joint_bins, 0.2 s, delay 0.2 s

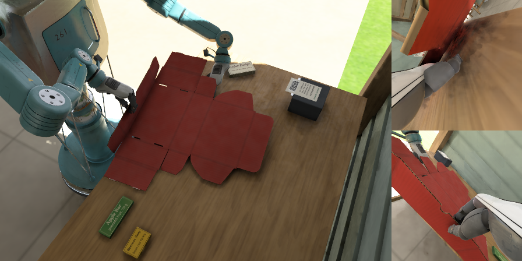R joints 84 20 -123 134 13 -98 121, 351 -57 864, 17 2 -99, 98 10 17, 0, tips 15 40 124, 21 53 126, 4 53 125. L joints 48 23 -33 41 94 -65 -109, 571 207 751, 26 -21 -94, -5 97 -23, 44, tips 64 -89 69, 27 -144 97, 4 -153 103. Torso joints 313. Base. Camera 857 -576 1689, -26 52 -81, 90 43 0

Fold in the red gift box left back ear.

127 128 128 127 127 128 128 1 128 128 128 128 128 128 128 128 128 128 128 128 127 128 128 128 118 128 128 128 128 128 128 128 128 128 128 128 128 128
